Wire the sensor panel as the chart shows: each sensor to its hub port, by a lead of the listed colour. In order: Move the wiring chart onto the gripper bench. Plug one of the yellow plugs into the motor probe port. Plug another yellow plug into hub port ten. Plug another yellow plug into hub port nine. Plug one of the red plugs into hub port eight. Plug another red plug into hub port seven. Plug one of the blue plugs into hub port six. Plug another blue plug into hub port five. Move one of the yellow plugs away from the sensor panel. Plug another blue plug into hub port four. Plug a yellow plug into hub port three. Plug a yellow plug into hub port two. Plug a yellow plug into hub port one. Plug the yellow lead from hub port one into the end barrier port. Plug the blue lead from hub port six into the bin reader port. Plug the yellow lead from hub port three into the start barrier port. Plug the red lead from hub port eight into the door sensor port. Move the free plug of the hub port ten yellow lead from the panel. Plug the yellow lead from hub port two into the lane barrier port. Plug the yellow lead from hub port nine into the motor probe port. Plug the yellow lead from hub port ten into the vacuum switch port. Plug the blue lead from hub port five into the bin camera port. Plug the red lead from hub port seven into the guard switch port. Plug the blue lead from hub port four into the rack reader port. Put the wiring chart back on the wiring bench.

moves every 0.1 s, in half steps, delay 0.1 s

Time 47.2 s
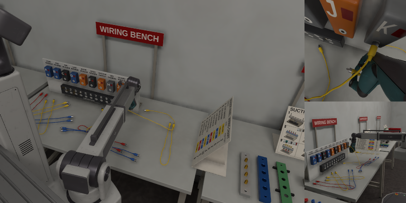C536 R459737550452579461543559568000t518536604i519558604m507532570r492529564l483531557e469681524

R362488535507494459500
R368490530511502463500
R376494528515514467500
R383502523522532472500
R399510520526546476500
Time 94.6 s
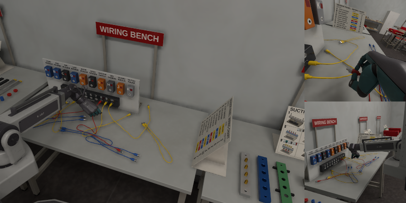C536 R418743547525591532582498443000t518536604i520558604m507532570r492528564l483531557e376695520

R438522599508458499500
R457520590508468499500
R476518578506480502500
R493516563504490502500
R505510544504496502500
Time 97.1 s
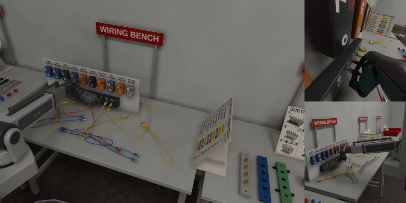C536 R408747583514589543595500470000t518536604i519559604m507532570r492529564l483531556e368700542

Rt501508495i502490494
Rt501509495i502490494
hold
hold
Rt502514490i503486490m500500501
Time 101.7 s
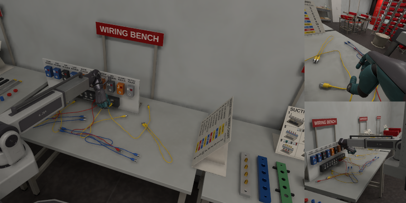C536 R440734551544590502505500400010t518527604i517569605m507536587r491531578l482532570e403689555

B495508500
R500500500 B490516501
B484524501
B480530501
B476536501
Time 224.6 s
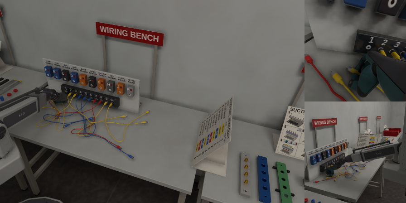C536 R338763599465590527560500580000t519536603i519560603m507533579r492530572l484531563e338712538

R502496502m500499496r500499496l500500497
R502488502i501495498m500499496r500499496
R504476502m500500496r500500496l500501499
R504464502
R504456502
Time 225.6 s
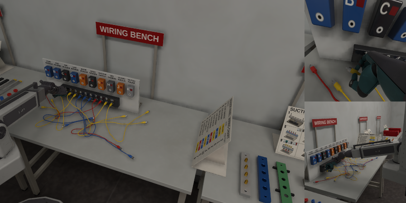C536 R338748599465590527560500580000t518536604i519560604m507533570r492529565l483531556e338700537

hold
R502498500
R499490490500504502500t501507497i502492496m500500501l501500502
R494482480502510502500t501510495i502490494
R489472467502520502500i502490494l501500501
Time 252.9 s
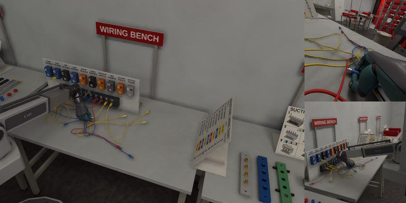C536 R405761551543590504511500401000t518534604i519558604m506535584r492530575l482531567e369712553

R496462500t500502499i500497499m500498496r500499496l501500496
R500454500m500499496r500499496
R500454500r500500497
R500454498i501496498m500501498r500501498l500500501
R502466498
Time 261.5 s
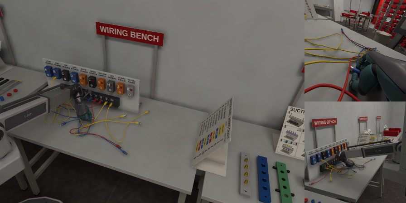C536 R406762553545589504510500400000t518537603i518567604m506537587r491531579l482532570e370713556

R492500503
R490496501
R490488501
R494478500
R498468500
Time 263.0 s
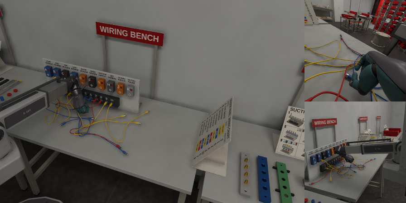C536 R403747554544590504510500400000t518538604i519560604m506536587r491531578l482532570e367700555

R500498500t500489500i499510501
R494498500
R488496499
R482494495
R474492496
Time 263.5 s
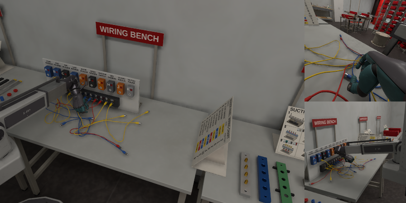C536 R402747554544589504510500400009t518528604i518568605m506536587r491531578l482532570e366700555

R468492497
R468490497
R476492496500502502500
R484496497
hold
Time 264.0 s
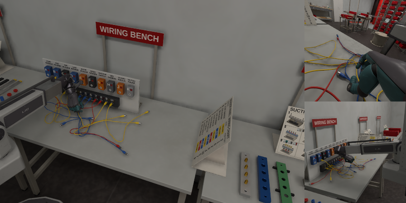C536 R394744552544590504509500400009t518528604i518568605m506536587r491531578l482532570e359698554

R500500500
R502500500
hold
hold
R512510499500498502500
R526522500498496506500
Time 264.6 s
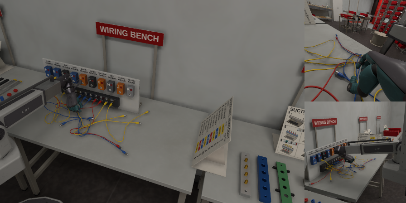C536 R393744552544590504509500400009t518528604i518568605m506536587r491531578l482532570e358697554

R542538499499494510500
R554548498499492512500
R554552498499492512500
R548548500499494510500
R532540501498496506500
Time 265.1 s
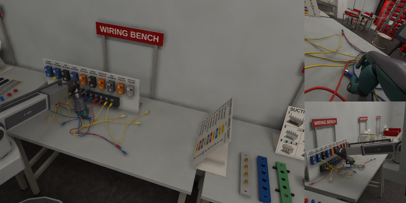C536 R404756552535594505515500401010t518528604i518568605m506536587r491531578l482532570e369705554

R518532503500498504500
R506524502
R502518500
hold
Ri499500501
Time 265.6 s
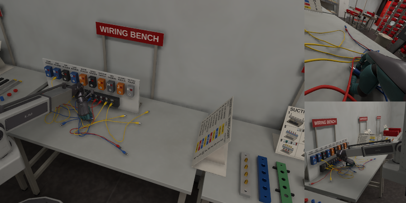C536 R407762552533594505516500401009t518528604i518568604m506536587r491531578l482532570e374711554

Rt500504500i500498501
Rt500505500i500497501
Ri500496500
Ri500496500
Ri500496500
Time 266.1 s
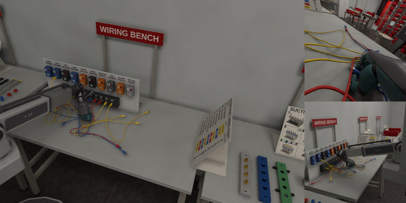C536 R407763552532594505516500401003t518532604i518565604m506536587r491531578l482532570e374711554

Rt499501500i500496500
R500504500t499502500i500496500
R498502498t499503501i500496500
R496500496t499500501i500500501
R494498498t500502499i501497499m500500498r500500498l501500499
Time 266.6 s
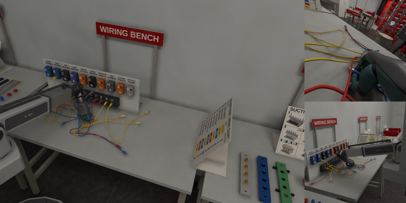C536 R406763552532594506516500401000t518534604i519560604m506536587r491531578l482532570e373711554

R490494499t500505498i501495497m500498496r500499496l501499497
R488488501t500504498m500498496l502499496
R490480501t500502499i500497498m500498496r500499496l502499496
R496472500m500498496r500499496l501500497
R498462500m500499496r500499496
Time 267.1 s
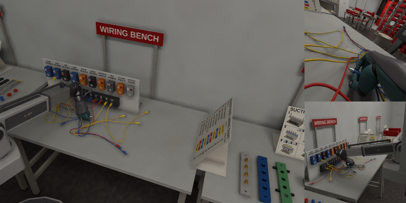C536 R403759552533594506517500401000t518535604i519559604m506534582r491530574l483530566e371709553

R500452500r500499496l500501499
R502450500
R502456500
R502470500
R502486500
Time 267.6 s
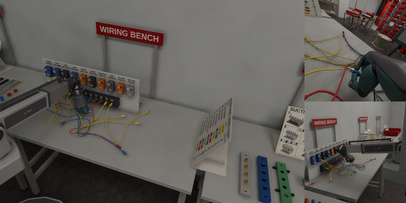C536 R403747552532594506516500401000t518535604i519560604m506533579r492529571l482531563e370699553

R502496500
hold
hold
hold
R510498495t500503499i501495498m500500498r500500497l501500499
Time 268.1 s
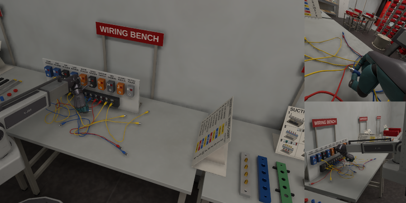C536 R403746552533594505516500401000t518535604i519560604m506533579r492529571l482531563e370697553

R519496492t500504498m500499496r500500496l501500498
R531492488i501494497m500499496r500499496l501500496
R541488485m500499496r500499496
R551486480m500500496r500500496l501500497
R558484477500502500500
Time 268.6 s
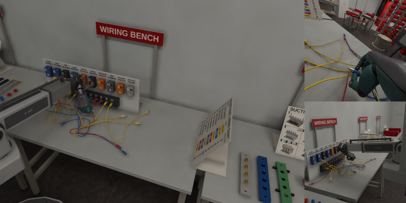C536 R410744549532594506516500401000t518535604i519559604m507532574r492529567l483531559e375696551

R564482477m500500497r500500497
R565480479
R564480477
R564482473m500500499r500500498
R560482473
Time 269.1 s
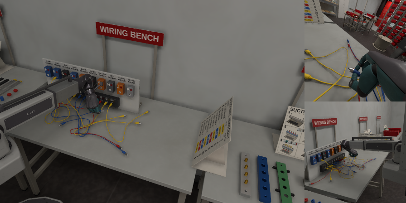C536 R427739543532595505516500401000t518536604i519559604m507532571r492529565l483531557e389691547

R554484476
R546486478
R539488483
R527490488
R517494493
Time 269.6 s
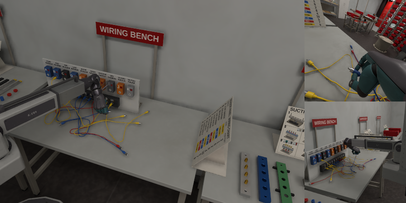C536 R439735538532595505516500401000t518536604i519559604m507533570r492529565l483531557e401688542

hold
hold
hold
R502500500
hold
hold
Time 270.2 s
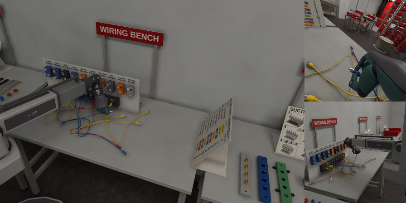C536 R441735537533594505516500401000t518536604i519559604m507533570r492529565l483531557e402687541

hold
hold
hold
R492496505500496500500
R483490507502494500500
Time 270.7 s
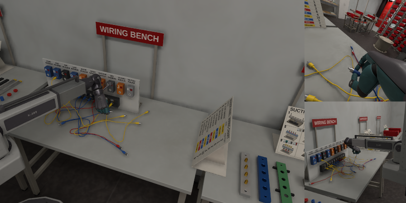C536 R441735537533594505516500401000t518536604i519559604m507533570r492529565l483531557e402687541

R467482511504490500500
R451478516508486499500
R437476519510480499500
R429474522510476499500
R424476528510474499500
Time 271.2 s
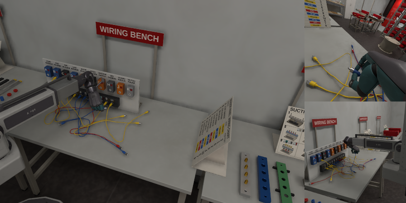C536 R430730541532594514527505404000t518536604i519559604m507533570r492529565l483531557e390683538

R424478532512474499500t500505497
R426482530512472499500t500506497i501493496
R426484526510472501500t501507496i502492495
R423488522510472501500t501508496i502491495
R421492522510472501500t501509495i502490494
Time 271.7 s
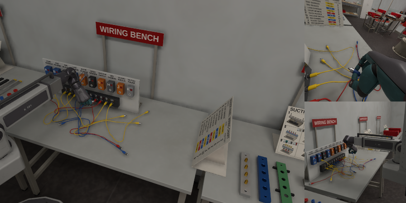C536 R409724549528591530550513414000t518536604i519559604m507533570r492529565l483531557e368677533

R424492524508470501500
R428490526508470501500i502490494l501500500
R426492528506472502500t501509495
R424494530504472502500
R424494534500472502500
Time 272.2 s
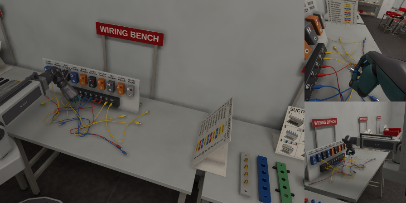C536 R387722556518589543570519432000t518536604i520559604m507532570r492529564l483531557e350675527

R425494538500472502500
R427496540496474500500
R427496542494474498500
R429496546492476497500t502508495i500491495m500500499
R431498547488478495500t502509494i500490494
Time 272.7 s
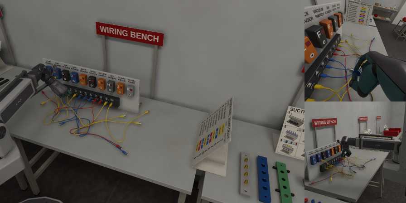C536 R366721566508590544585517451000t518536604i521559604m507532570r492529564l483531557e334674530

R432500553485480493500t502508495i500491495
R434500555483482491500t501504497i500494497
R444500557483484491500t501503498i501496498
R458502553485488491500
R480504548490494495500i501495497
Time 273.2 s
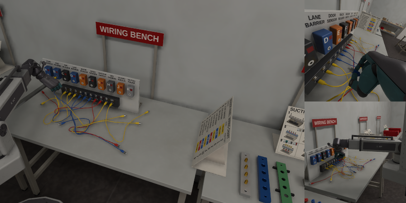C536 R348720579508594532594504465000t518536604i519559604m507532570r492529564l483531557e318674544

R497506542496498498500m500500501
R506504532
R508502519
hold
R504500502
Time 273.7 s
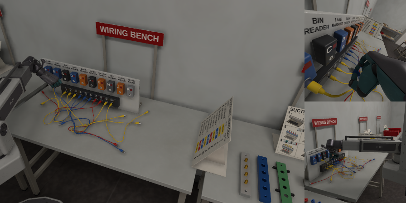C536 R345722589510596528595500467000t519536604i519559604m507532570r492529564l483531557e315676555

hold
hold
R507500517
R515500535
R519500541
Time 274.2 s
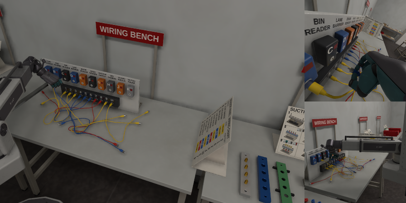C536 R346722590510595528595500468000t519536604i519559604m507532570r492529564l483531557e315676557

R521498538
R521500536
R517502535
R512502525
R507498515
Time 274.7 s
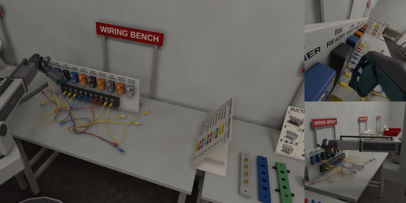C536 R350722601510596528595500467000t519536604i519559604m507532570r492529564l483531557e319676567

R505498508
R504498506
R504496506t501505497i501494497
R504494506t501506497i501493497
Rt501507496i501492495
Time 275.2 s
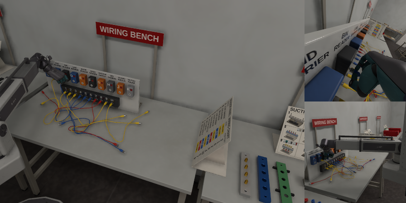C536 R351721603510596528595500467000t518536604i519559604m507532570r492529564l483531557e320675570

Rt502508496i502491495
Rt502509495i502490494
hold
Rt502511494i502489494m500500499
hold
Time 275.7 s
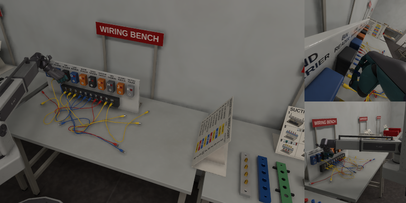C536 R351721603510595528595500468000t518536604i519559604m507532570r492529564l483531557e320675570

hold
hold
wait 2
R504498506
R505498508
hold
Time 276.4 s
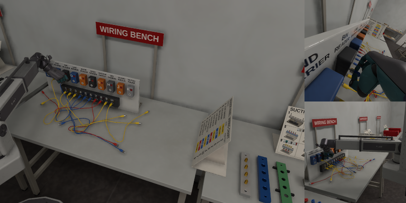C536 R351721603510595528595500467000t517536604i519558604m507532569r492529564l483531557e320675570

hold
hold
R505500508t503513492i502489493m500500501
R505500510t504517488i503485490
R505500512
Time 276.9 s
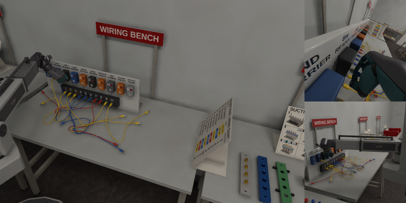C536 R351721603510595528595500467000t517536604i520558604m507532569r492529564l483531557e320675570

R505502516t505518488i501484490
R505502518i502485490
R506500520t504517488i503484489
hold
R505504514
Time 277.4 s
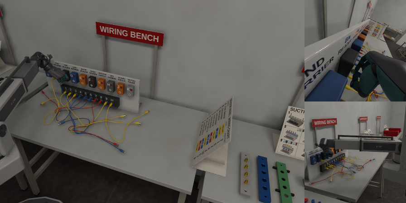C536 R351720605510595528595500467000t515537604i519558603m507532570r492529564l483531557e320675572

hold
hold
hold
R502504504
R500504498
R498504496
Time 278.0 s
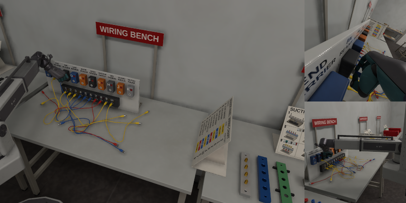C536 R351720605510595528595500467000t516537604i519558603m507532570r492529564l483531557e320675572

R498502496t503513491i503488492
Rt500505498i501496498r500500499
Rt499500500i500501500r500500499l500500499
Rt499499500r499500500l499500500
R502502498t499498500r499500500l500500501
Ri499500500r500500501l501500501
R502500494t499496501i499502501r501500500l501500500
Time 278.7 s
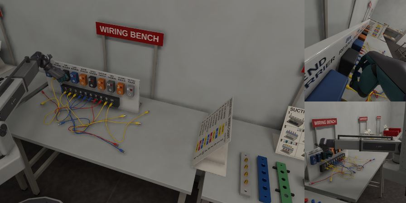C536 R351720605510595528595500468000t516535605i519560603m507532570r492528564l482531556e320674571

R497492486t500493500i499507502m500500504r500500503l500500502
R492484477t501491500i499510502m500501507r499501506l500500508
R489474463t501495499i499507501m500500508l500500506
R486468455500496500500t501499499i499503500m500502511l500501509
R483462457500486504500m499503509r500501503
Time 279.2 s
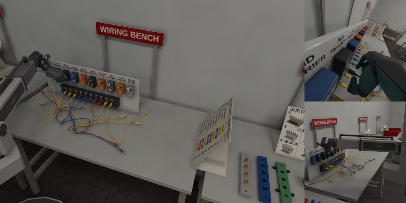C536 R349717600510595528595500468009t516526605i518569605m507533576r492529570l483531562e318672566

R481460465498474506500i500499500m500502504r500501503l500501506
R480462481499456510500m500501503r500501503l500501505
R479466494499438512500m500501503r500501503l500501502
R480468502501426512500r500501503l500501502
R478468504505420510500l500501502
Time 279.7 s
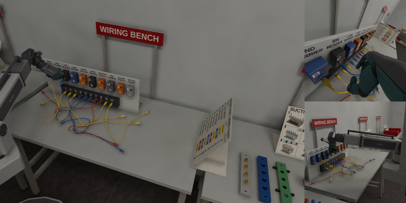C536 R343707592494596528600506499009t517527604i517568605m507535585r492531576l482532569e319662550

R476466504509420507500
R474464504510422505500m500501500
R472466504514426505500
R472468504516430505500
R478472504516442505500
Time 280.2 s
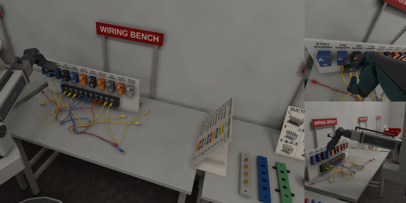C536 R334698593471593521575508566010t517527604i517568605m506536587r492532578l482532571e329656537

R484478503516454505500
R490484501512468505500
R494490500510480503500
R498494502506490502500
hold
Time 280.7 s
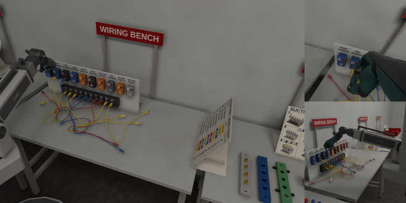C536 R329693593461590519545500589010t517527604i517568605m506536587r492532578l482532571e336655533

hold
hold
B495500500
B483500500
B468500500
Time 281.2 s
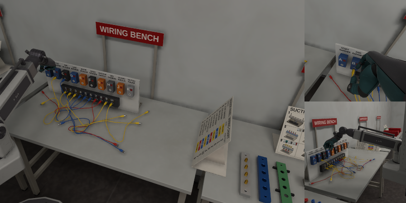C536 R328693593461590519544500590010t517527604i517568605m506536587r492532578l482532571e336655532

B460500500
B462500500
B472500500
hold
hold
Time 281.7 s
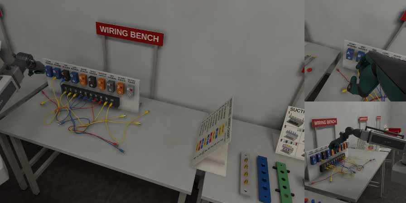C536 R317692577461590520544499590010t517527604i517568605m506536587r492532578l482532571e326655518

hold
hold
hold
hold
hold
